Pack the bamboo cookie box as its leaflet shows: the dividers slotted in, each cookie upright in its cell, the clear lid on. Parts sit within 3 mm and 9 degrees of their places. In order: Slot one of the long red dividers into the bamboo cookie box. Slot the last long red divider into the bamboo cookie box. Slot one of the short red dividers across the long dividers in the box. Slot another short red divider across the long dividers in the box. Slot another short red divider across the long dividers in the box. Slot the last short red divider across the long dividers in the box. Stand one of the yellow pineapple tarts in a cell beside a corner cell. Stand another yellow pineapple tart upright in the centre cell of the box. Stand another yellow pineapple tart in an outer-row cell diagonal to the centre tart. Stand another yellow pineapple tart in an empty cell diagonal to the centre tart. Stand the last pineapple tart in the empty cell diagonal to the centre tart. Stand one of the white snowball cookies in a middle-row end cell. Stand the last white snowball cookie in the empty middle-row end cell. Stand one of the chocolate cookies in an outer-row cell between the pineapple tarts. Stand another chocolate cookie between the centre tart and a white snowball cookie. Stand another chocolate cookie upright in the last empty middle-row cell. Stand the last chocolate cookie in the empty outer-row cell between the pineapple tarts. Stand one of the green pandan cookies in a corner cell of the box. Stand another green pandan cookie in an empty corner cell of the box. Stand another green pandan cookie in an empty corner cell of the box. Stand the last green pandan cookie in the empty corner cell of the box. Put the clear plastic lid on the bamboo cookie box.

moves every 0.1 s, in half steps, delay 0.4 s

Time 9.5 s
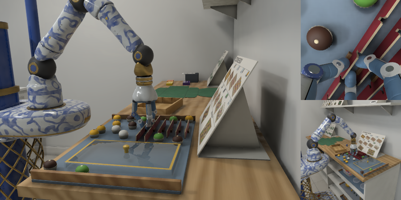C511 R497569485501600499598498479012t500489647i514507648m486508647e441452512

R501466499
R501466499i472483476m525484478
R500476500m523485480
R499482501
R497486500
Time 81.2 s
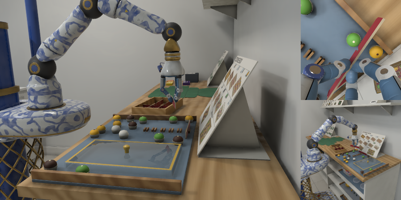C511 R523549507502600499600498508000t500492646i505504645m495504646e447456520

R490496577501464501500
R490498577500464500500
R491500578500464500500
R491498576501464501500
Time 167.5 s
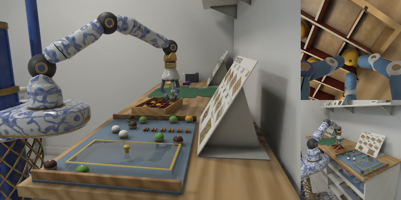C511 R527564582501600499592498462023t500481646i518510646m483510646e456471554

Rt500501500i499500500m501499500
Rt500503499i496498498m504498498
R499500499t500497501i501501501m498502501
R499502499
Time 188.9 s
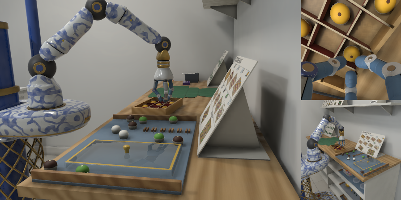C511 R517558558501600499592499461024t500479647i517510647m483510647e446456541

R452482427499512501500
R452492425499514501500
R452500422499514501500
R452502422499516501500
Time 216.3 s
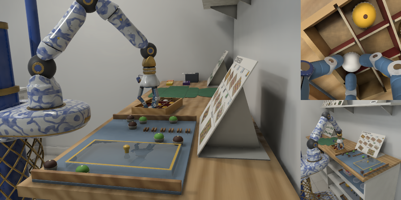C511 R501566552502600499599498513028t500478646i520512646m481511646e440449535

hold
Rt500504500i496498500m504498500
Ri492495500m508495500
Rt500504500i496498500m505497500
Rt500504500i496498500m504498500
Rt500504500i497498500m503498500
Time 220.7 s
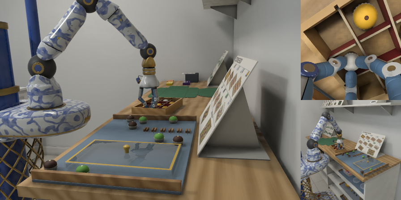C511 R501566552502600499599498513016t500485647i514508647m486508646e440449535

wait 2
R500496500
R500492500
R500484500
R500480500
R499478499
R499480499
R500482500
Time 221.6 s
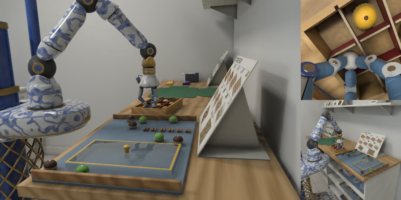C511 R501565552502600499599498513015t500485647i514508647m487507646e440449535

R499488501
R499494501
hold
hold
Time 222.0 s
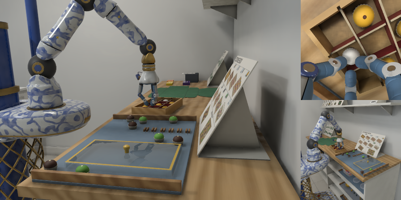C511 R500561552502600499599498513015t500485647i514508647m487507646e437447535

hold
R498492496t500494500i505503500m495503500
R495482493t500489500i509505500m490506500
R492470485500504500500t500487500i511506500m488507500
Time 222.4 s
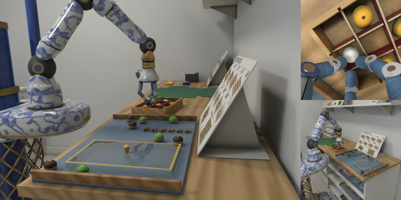C511 R500560552502600499599498513015t500485647i514508647m487507646e437447535

R489464476500508500500
R481470467500518500500
R477478460500526500500
R475488456500532503500
R474496457500534503500
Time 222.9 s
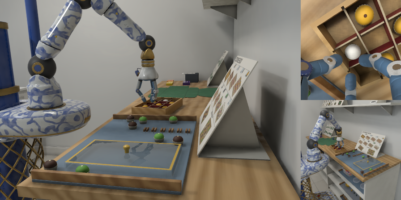C511 R499555550502600499599498511037t500473647i523513647m478513646e433444533

R474498457500534500500
R475498459500534500500
R477498457500534500500
R479500457499534501500
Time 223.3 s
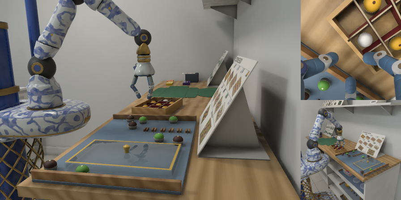C511 R495551541502600499600498491043t500470647i525515647m474515647e427441531

R478500459499534501500
R477500457500534500500
R475502456500532500500
R474506457500532500500
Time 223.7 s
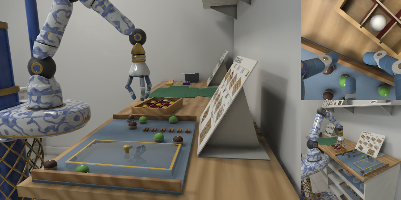C511 R490551532502600499594498467043t500470647i526515647m474515647e423438530

R477520463500530500500
R480532466500526500500
R487540475499516501500
R495542488499508501500
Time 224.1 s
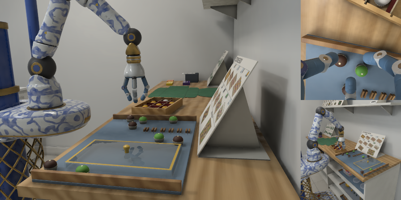C511 R485552523501600499584498445043t500470647i526515647m474515647e420437528

R498536496
R499522499
R499510499
hold
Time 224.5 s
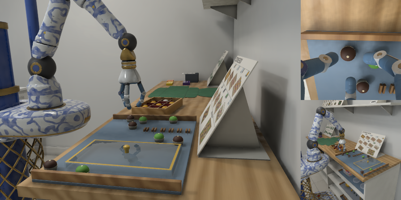C511 R481559517501600498574499433043t500470647i526515647m474515647e424439526

R500500500
hold
hold
R496502502
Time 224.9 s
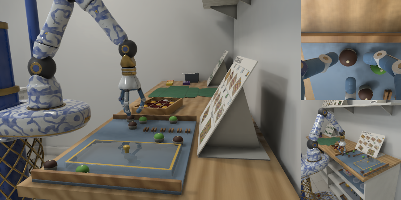C511 R481563516500600498573498432043t500470647i526515647m474515647e426440526

R492506503
R493512502
R497518500
R500520500
R501518501
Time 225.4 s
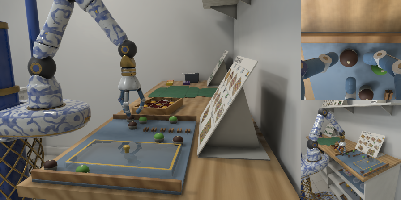C511 R480564517501600498574498432043t500470647i526515647m474515647e425440526

R500514500
R500510500
hold
hold
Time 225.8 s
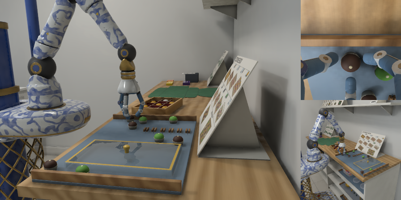C511 R480567517500600498574498432043t500470647i526515647m474515647e428441526

R500500500
hold
Rt500503500i498499500m502499500
R499500499t500505500i496498500m504498500
Rt500505500i496498500m504498500
Rt500505500i496498500m504498500
Rt500505500i496497500m504498500
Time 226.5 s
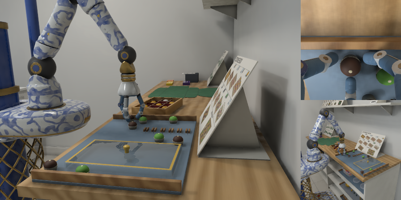C511 R480569517501600498574498432043t500470647i526515647m474515647e429442526

Rt500505500i496497500m504498500
Rt500501500i495497500m504498500
Rt500502498i496498498m503498498
Rt500506497i492496496m507496496
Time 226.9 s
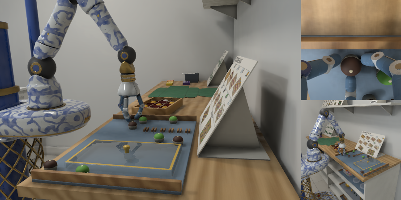C511 R480569517501600498574498432032t500477647i521512647m479512647e429442526

Rt500507497i492495496m508495496
hold
Rm508496497
hold
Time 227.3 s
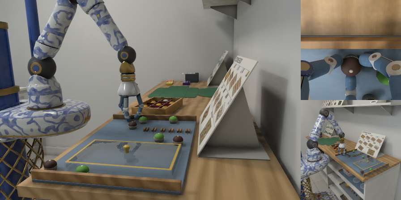C511 R480569517501600498574498432028t500478646i519511647m480511646e429442526

hold
R500494500
R500486500
R500474500
R499466501
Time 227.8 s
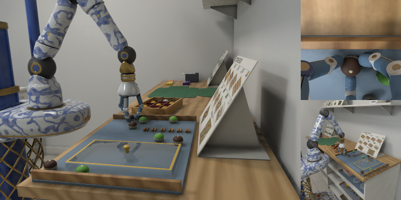C511 R480569517501600498574498432028t500479646i519511646m481511646e429442526

R505456507
R514450518
R526450534500496500500
R536458546500494500500
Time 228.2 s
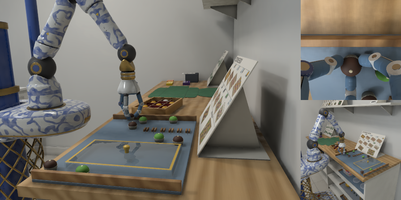C511 R480565517501600498574498432028t500479646i519511646m481511646e426440526

R550476558501490501500
R557490568501486501500
R562498575500486500500
R559500575501486499500
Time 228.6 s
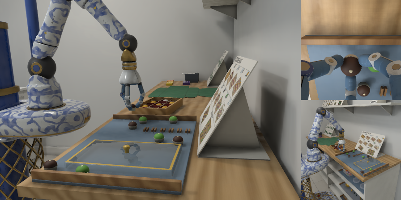C511 R484555522501600498575498434028t500479646i519511646m481511646e422438529

R558500574501486499500
R557500571501484499500
R559498569501484499500
R559498569501486499500
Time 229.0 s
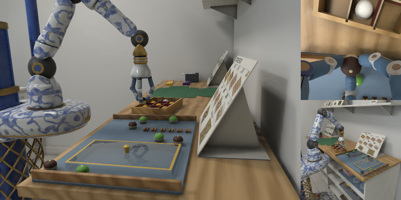C511 R495553536500600498580499440027t500479646i519511646m481511646e430442533

R556498569499486499500i492496496m507495497
R553500570499486499500
R551504565501486499500
R548514557501488499500
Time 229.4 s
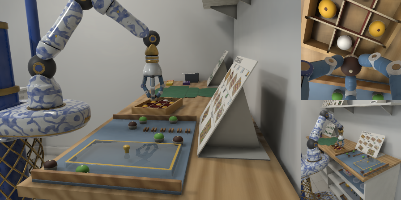C511 R508553551500600499586499450027t500479646i519511646m481511646e439449539

R536530541501492499500
R523542526501496499500
R511542512
R503538506
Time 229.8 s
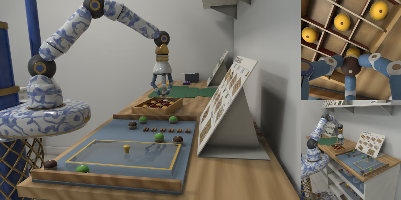C511 R519553565500600498591499459027t500479646i519511646m480510646e448458545

R500528503
R500516503
hold
R499502499
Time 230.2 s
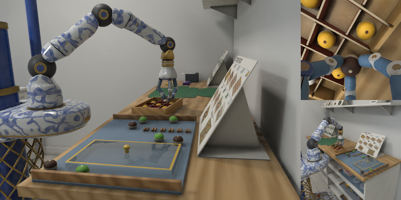C511 R523561570500600499592499461027t500479646i519511646m480510646e453464548

hold
hold
R496502499t500505498i494497497m507497497
R493504496t500504499i495497498m506498498
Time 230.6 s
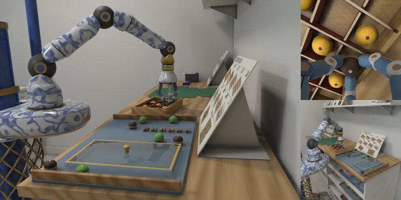C511 R523565571501600499592499461027t500479646i519511646m480510646e453465548

R496504496i496498498m505498498
Rt500503499i496498499m504498499
R500502500
Ri496498499m503498499
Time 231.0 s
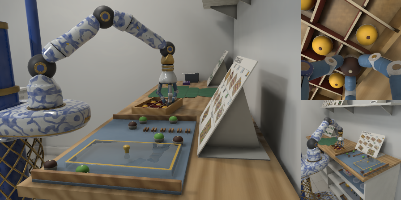C511 R523565571501600499592499461027t500479646i519511646m480511646e453464548

Rt500502499
hold
Ri498499499m503499499
Rt500501500i499500500m501500500
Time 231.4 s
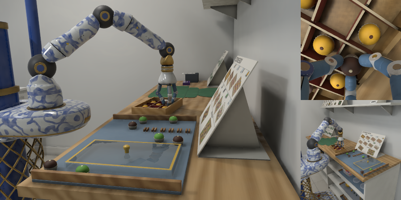C511 R522566570501600499592499461028t500479646i519511646m480511646e453465548

Rt500499500i501500500m500501500
Ri501501500m499501500
Rt500498500i502501500m498501500
Rt500498500
Rt500498500
hold
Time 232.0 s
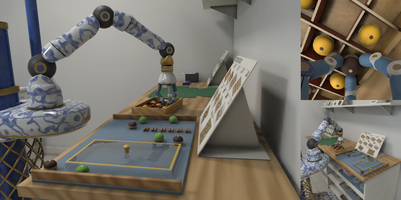C511 R522566570501600499592499461030t500478646i520511647m480512647e453465548

Rt500499500
hold
hold
Rt500505500i495498500m504497500
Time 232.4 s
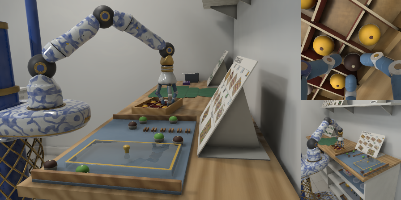C511 R522566570501600499592499461034t500475646i522512647m479512647e453465548

hold
Rt500505500i495497500m505497500
Rt500505500i495497500m505498500
Rt500505500i496497500m504498500
Rt500503499i496497498m504498498
Rt500501500i498499500m502499500
Rt500502499i496498498m504498498
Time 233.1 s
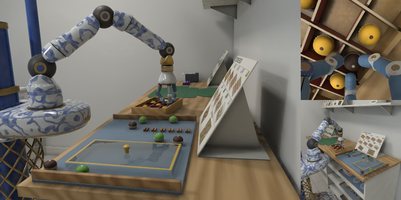C511 R522566570501600499592499461024t500480646i517510647m483510647e453465548

R501500499t500505498i493496497m507496497
R503500497t500506497i492496496m507496496
R503500497t500499502i503502502m498501502
R503500497t500496502m495503503
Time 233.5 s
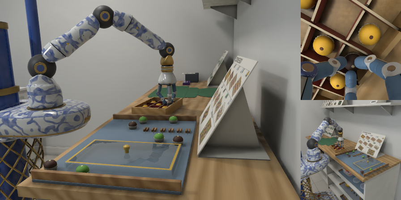C511 R522566570501600499592499461014t500484646i513507646m487508646e453465548

R504500498t500496502
Ri504502501
Ri501501500
hold
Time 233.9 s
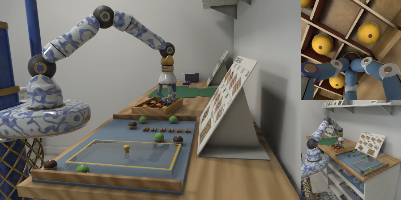C511 R523566570501600499592499461010t500486646i511506646m489506646e453465547

hold
Ri500499500
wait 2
R500502500
hold
R501502499
hold
R500502500
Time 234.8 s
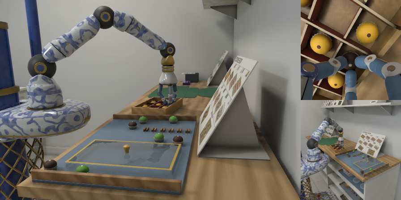C511 R523566570501600499592499461015t500485646i514508647m487508646e453465547

hold
hold
R500500500
hold
